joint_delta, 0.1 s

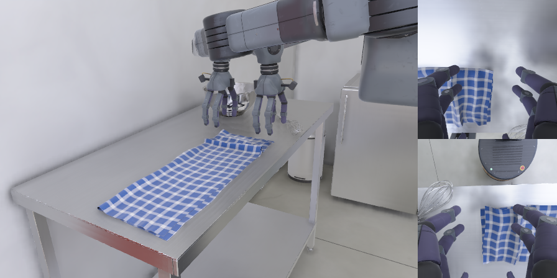R joints 77 68 -94 119 -100 81 142, 439 -202 75, -5 -2 -100, 0 100 -2, 106, tips 22 -63 176, 22 62 176, -22 62 176, -22 -62 176. L joints 79 -8 -91 44 -99 80 -37, 647 -206 74, 5 -2 -100, 0 -100 2, 115, tips 22 67 176, 22 -67 176, -22 -66 176, -22 66 176. Torso joints 755. Camera 16 858 453, 51 -78 -35, -85 -53 -4

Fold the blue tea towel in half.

R496480502493502502512503t500499500i500502500m500502500r500498500 L501519496525498501507505t500502500i500497500m500497500r500503500
